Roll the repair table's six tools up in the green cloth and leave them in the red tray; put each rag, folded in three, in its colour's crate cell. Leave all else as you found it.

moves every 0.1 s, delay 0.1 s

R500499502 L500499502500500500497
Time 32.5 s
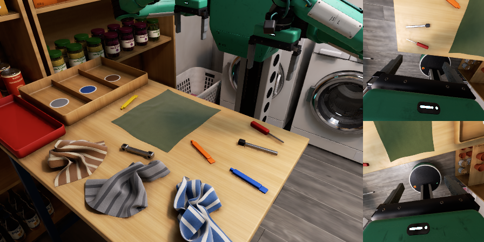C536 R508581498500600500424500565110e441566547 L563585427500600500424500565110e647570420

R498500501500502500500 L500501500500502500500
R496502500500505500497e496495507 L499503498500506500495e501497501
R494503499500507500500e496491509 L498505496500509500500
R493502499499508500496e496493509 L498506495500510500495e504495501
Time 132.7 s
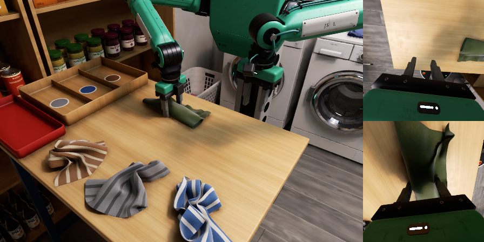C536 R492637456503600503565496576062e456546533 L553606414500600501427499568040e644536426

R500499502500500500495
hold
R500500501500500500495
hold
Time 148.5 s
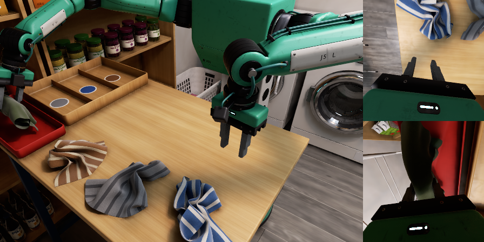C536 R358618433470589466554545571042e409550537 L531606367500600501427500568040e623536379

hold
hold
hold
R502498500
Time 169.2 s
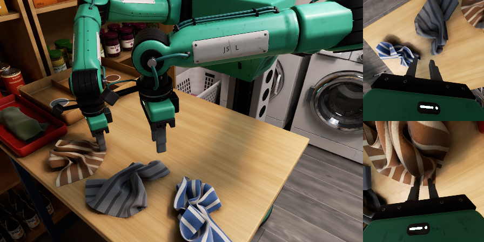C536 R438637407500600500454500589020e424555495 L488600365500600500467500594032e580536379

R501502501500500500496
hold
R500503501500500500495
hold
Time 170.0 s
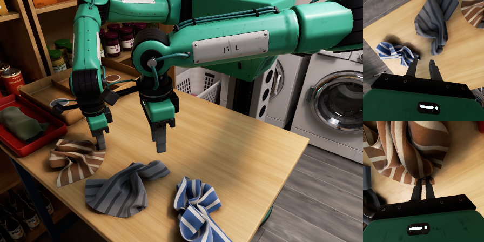C536 R438637407500600500454500589009e424555495 L488600365500600500467500594032e580536379

hold
R500503501
hold
hold
R500502501
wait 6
R501503501
hold
hold
R500502501
hold
hold
hold
hold
hold
R501503501
hold
hold
R500502501
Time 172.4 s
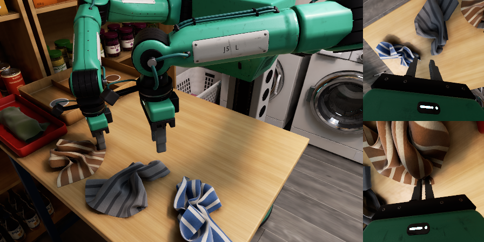C536 R438637407500600501454499589009e424555495 L488600365500600500467500594032e580536379

hold
hold
hold
hold
R501503501
hold
hold
R500502501
hold
hold
hold
hold
R501503501
hold
hold
R500502501
hold
hold
hold
hold
R501503501
hold
hold
R500502501
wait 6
R500501501
R501500501
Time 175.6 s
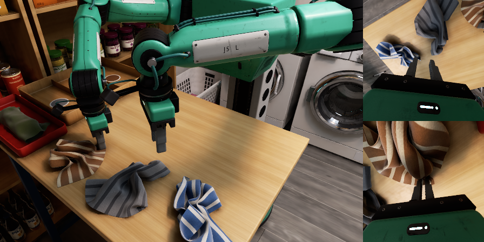C536 R438637407500600501454499589009e424555495 L488600365500600500467500594032e580536379

R501499502
R501497503499500500495
R501495503
R502493503
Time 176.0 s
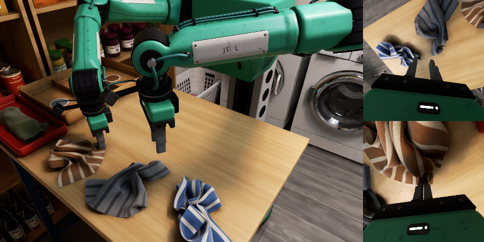C536 R439637407500600500454500589002e424554496 L488600365500600500467500594032e580536379

R502494502
R501495501
hold
hold
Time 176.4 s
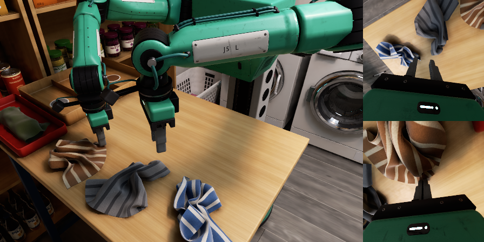C536 R439635408500600500454500589002e424553497 L488600365500600500467500594032e580535379

hold
R502499506500503500500 L496500503500503500500
R504499510500506500500 L490501505500505500500
R505499512500507500500 L486501507499507500500
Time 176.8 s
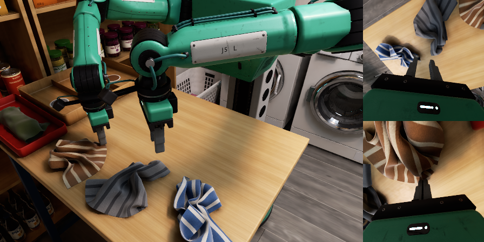C536 R440635409500600500457500590002e423553497 L487600366500600500469499595032e580536379

R505499514500507500500 L484501507499508500500e480502505
R505500516500509500500 L482501508500509500500
R505500518500510500500 L481501508500509500500
R506499518500510500500 L479502509500510500500
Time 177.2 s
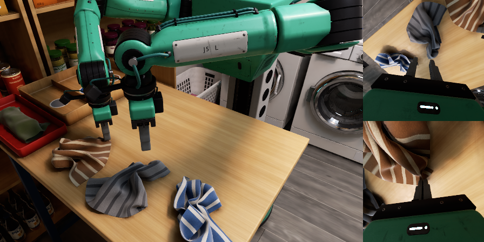C536 R442635415500600500469500595002e421551501 L479601368500600500482500598032e573536380

R507499518500510499500 L478501510500511500500
R507500519500511499500 L478501510500511500500
R507500520500511500500 L478502510500511500500e475506510
R508499520500511500500 L478502510499511501500e475504511
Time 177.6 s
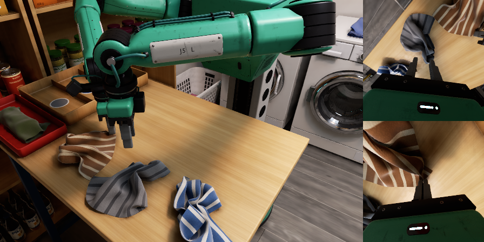C536 R444635423500600500484500599002e419549507 L469602372501600500498500600032e563539383

R508499520500511500500e498493509 L478502510499510501500
R508499519500511500500 L479502510500510500500
R508500518500511500500 L480502509500510500500
R507501516500510500500 L481502508500510501500
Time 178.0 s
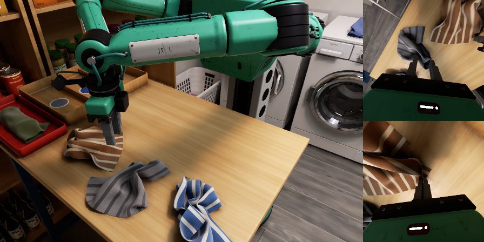C536 R447635432500600499501501600002e417545513 L459603376500600500514500599032e553541387

R506500515500509500500 L483502509500509501500
R506499514500508500500 L486501508500508500500
R506499513500507500500 L487501507499507500500
R504499510501505499500 L490501505499505500500
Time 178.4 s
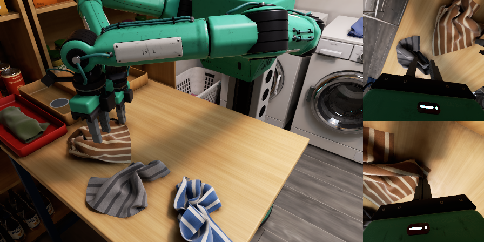C536 R449635438500600499514501599002e416544517 L451604379500600500527500596032e545545391

R503499507501504500500 L493501504500504500500
L496500502
R502499501500501500500 L500499501500501501500
hold
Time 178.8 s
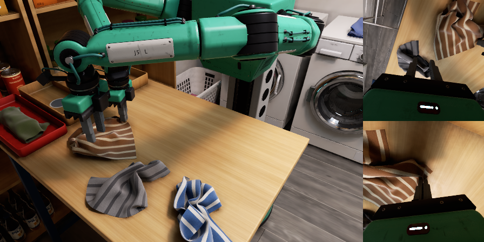C536 R450635441500600500519500598002e415543519 L448605380500600500532500595032e540546394

hold
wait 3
R501499500 L502499500
hold
hold
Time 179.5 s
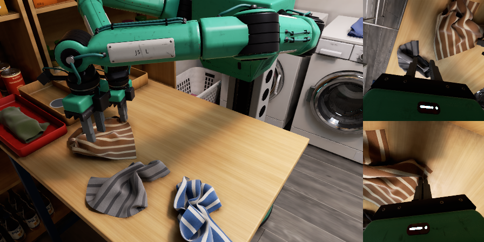C536 R450635441500600500519500598002e415543519 L448605380500600500532500595032e541546394

hold
R502499500499499500500 L507504506500495500500
R502499500498499500500 L512509512500491500503e508496495
R501499500497499499500 L515512516500488500500e511497493
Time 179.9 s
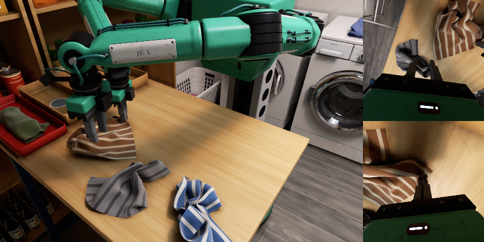C536 R450635440500600499518501598002e415543519 L450607382500600500527500596032e542546393

R500499501496499499500 L517513518500485500496e512498492
R500499501496499499500 L518516520500484500500
R501499501496499499500 L518516521500484500500
R501499500496498499500 L518517520500484500500
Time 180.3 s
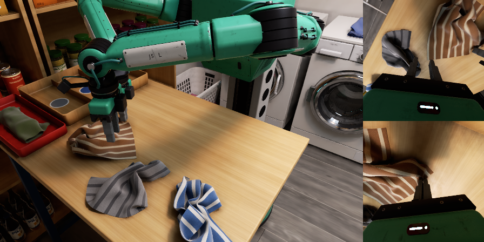C536 R450635441502600493517506598002e414544522 L456613390500600499505501600031e548543389

R501499500496498499500 L517517517501485500500
R501499501496499498500 L515516514501488500500e505500497
R502499501496499499500 L513517512500491500500
R501499500496499499500 L508519510500494500500
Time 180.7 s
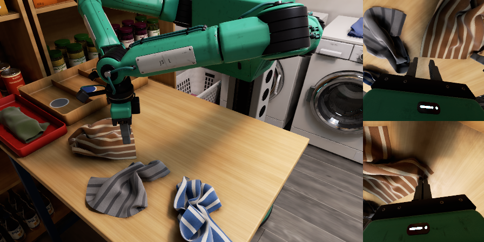C536 R450635441505599487515512598002e412545526 L463621397500600500484500599031e553543387

R501499500497499499500 L504521508501495500500
R501499500498499499500 L502521506
R501499500498499500500 L501517506500498500500
L501509504
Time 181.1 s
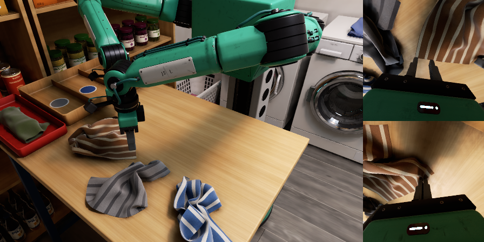C536 R450635440506598483513516598002e411546528 L464630400500600500478500598031e552546386

hold
hold
L501504502
L501509503
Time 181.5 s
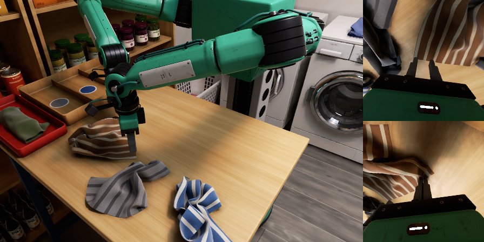C536 R450635441506598483513516598002e411546529 L464632401500600500477500597031e552547386

L501510504
L502509503e496502502
L502505502e497503501
Le499503500
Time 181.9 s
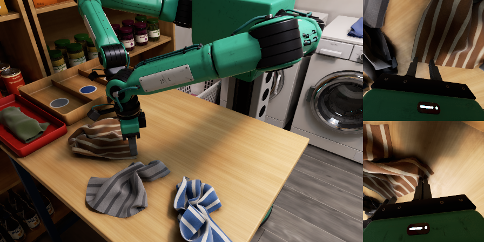C536 R450635441506598483513516598002e411546529 L464637402500600500477500597031e550549386

hold
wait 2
L501500500
L501501500
L501502501
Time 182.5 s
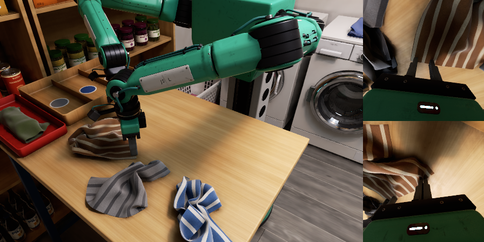C536 R450635441506598483513516598002e411546529 L464637402500600500477500597031e550549386

L501502501
L502502500500500500497
hold
L501502501500500500497
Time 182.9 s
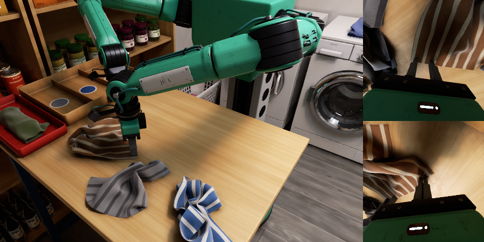C536 R450635441506598483513516598002e411546529 L464637402500600500477500597028e550549386

L501502502500500500495
hold
L501502502500500500496
L501501503
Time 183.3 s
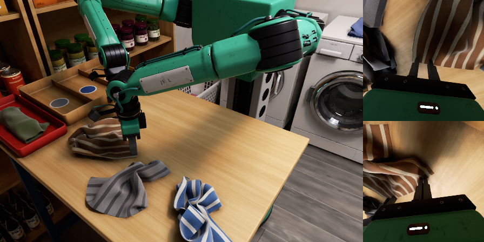C536 R450635441506598483513516598002e411546529 L464637402500600500477500597023e550549386

L501501502500500500496
L501502502
L501502502500500500495
L501501503
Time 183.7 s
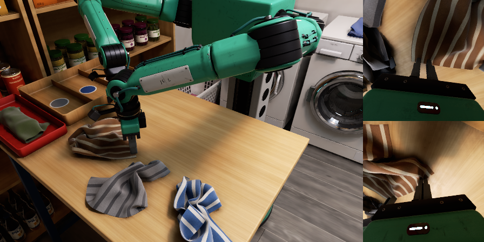C536 R450635441506598483513516598002e411546529 L464637403499600500477500597016e550549386

L501501502500500499497
L501502502
L501502502500500500497
L501502503
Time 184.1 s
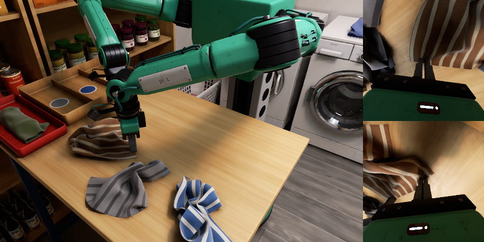C536 R450635441506598483513516598002e411546529 L464637404500600500477500597007e549549387

hold
L501501503
hold
hold
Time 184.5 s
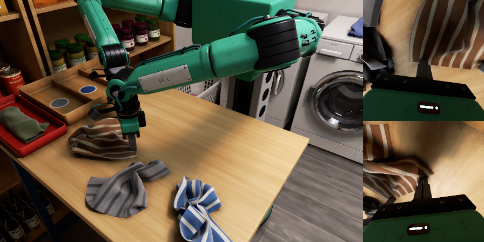C536 R450635441506598483513516598002e411546529 L464637404500600500477500597000e549549387

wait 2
L502500501
L501499501
L501497501
R503496502500498500500 L504493502501499501500
R505492503500495500500 L507488502501497501500
R507488505500492501500e502493501 L511484503501496501500
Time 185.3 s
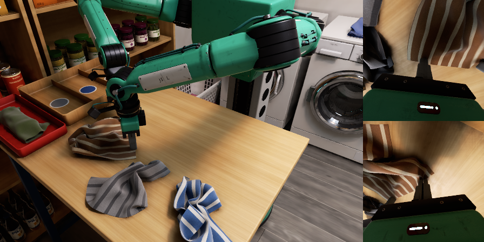C536 R450635441506598483511516598002e411546529 L464636405500600500477500597000e550549387

R509485507501490502500 L514480504502495502500
R510483508501489502500 L516479505503494503500
R511483508501488501500 L516480505503494502500
R509485506501490501500 L513483504502495501500e513489497
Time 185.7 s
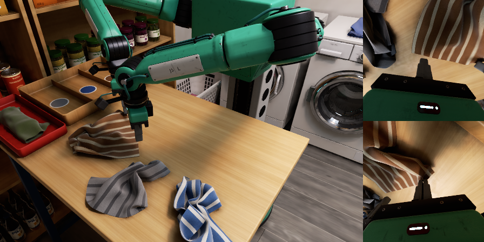C536 R454629444507599485497516599002e412543531 L469628407496600503469496595000e557544384

R506488504501493501500 L509488504502496501500
R504494502500496500500 L505493502
R502498501500498500500
hold
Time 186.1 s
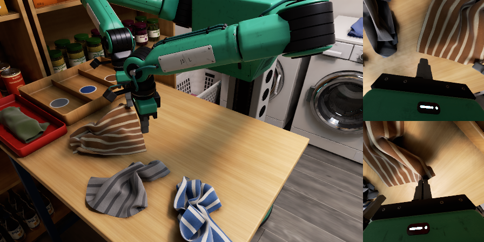C536 R456624445507599486485515598002e412541532 L473623408494600505464493593000e562540383

hold
hold
L500503502499502499513
L497508503498503498531
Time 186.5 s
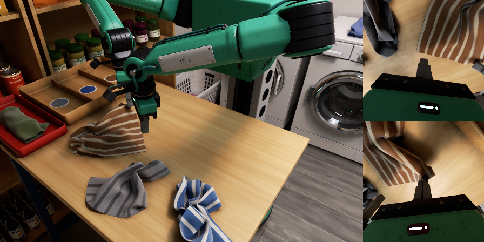C536 R456624445507599487485514598002e412541532 L473623408495600505464493593000e562540383

L495512503497504498500
L494513503497505498510
L495513503498504498500
L496514503498503499500
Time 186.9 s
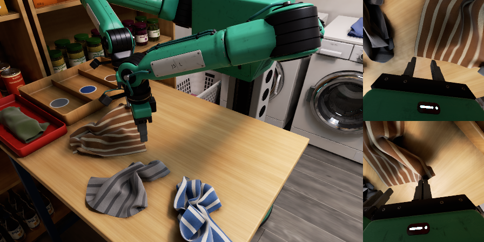C536 R456624445507599487485514598002e412541532 L470629409499600502470498595040e557542385

L498515502
L499513502e492508502
L500511501500500500500e493506502
L500509501
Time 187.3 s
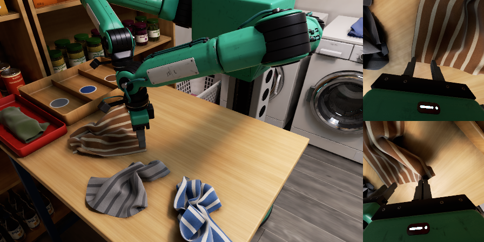C536 R456624445507599487485514598002e412541532 L469635410500600500472500596040e553546386

L500505501
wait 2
L501500500
L501501500
L501502500
hold
L501503500
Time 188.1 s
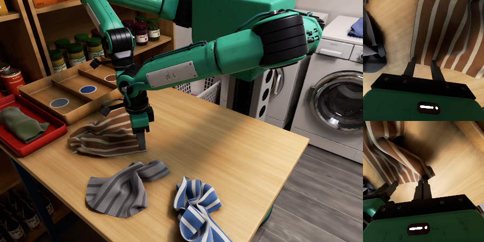C536 R456624446507599487485514598002e412541532 L469637410500600500472500596040e552547386

hold
L501503500500500500496
L501503501
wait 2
L501503501500500500496
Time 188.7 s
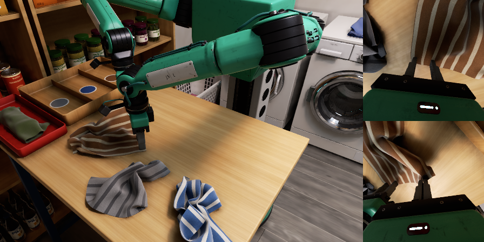C536 R456624445507599487485514598002e412541532 L469637410500600500472500596036e552547386

hold
L501503502500500500496
hold
L501502502
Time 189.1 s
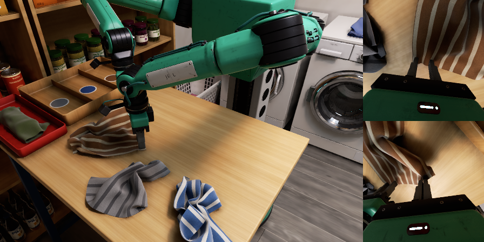C536 R456624446507599487485514598002e412541532 L469637410500600500472500596028e552547386

hold
L501503502
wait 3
L501503501500500499496
hold
L501503502
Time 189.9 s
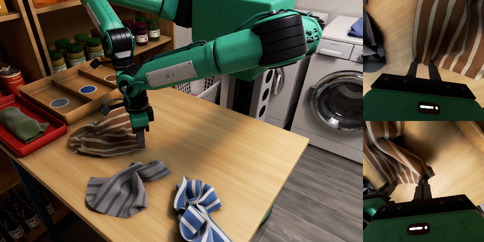C536 R456624445507599487485514598002e412541532 L469637410500600500472500596025e551547386

hold
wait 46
L502503501501500500496
hold
L501503501500500500500
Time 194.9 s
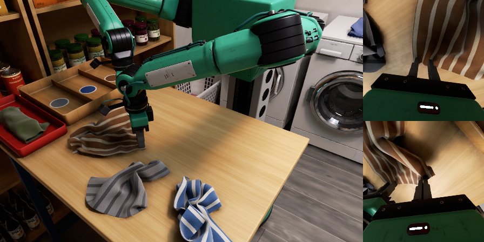C536 R456624446507599487485514598002e412541532 L469637411500600500472500596020e551547386

hold
L501503502500500500496
hold
hold
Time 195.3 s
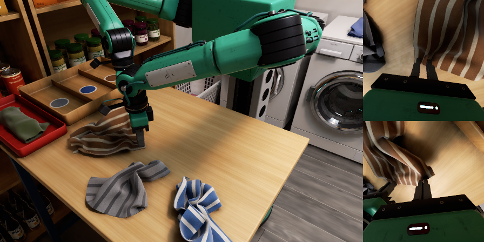C536 R456624446507599487485514598002e412541532 L468637411500600500472500596017e551547386

hold
hold
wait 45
L502504502500500500496
hold
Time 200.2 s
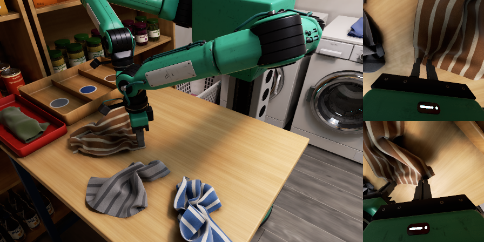C536 R456624445507599487485514598002e412541532 L468637411500600500472500596016e551547386

L501503502
L501503501501500500497
L501503501501500500494
hold
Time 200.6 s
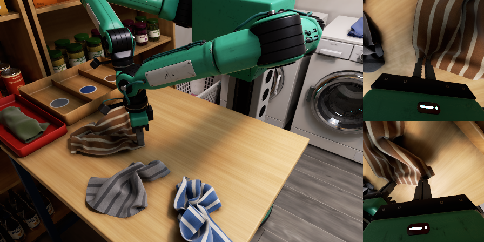C536 R456624446507599487485514598002e412541532 L468637411500600500472500596010e551547386

L502503501500500499507
hold
hold
L502503500500500500500
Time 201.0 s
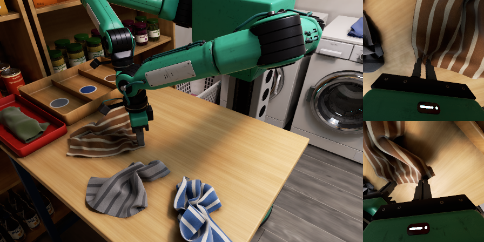C536 R456624446507599487485514598002e412541532 L468637412500600500472500596012e551547386

L502503500500500500497
hold
hold
L501503501
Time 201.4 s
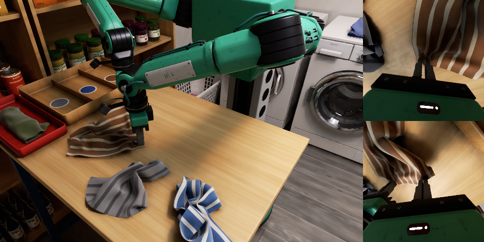C536 R456624446507599487485514598002e412541532 L468637411500600500472500596008e551547386

L501503501500500500497
hold
L502504501
hold
L502503501
hold
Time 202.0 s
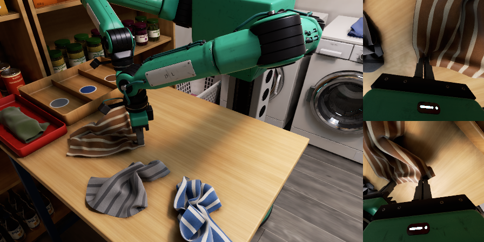C536 R456624446507599487485514598002e412541532 L468637412500600500472500596004e551547386

hold
hold
L501503501
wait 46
L502502501
L502500501
L502498500
R501497499500499500500 L503493498501499500500
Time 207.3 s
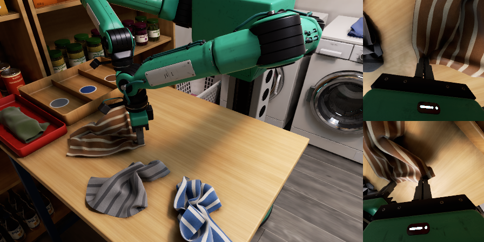C536 R456624445507599487485514598002e412541532 L468637412500600500472500596003e551547386

R501493498500498501500 L504486497501497501500
R501489496500497501500 L506479496502495503500
R501486495499495501500 L509473495503494504500
R502483494499493501500 L510469494504493504500e522488493
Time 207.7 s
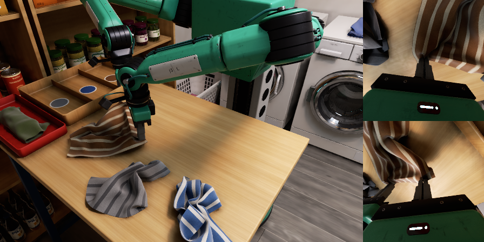C536 R456621444507599487481515597002e413540531 L470630411497600503467496594003e555545385

R502482493500493501500 L510467493504492503500e522487494
R501481493500493501500 L509467492503492502500e520489495
R501481493499493501500 L508469493503493502500e517489497
R503480494499492502500 L508470494502493502500
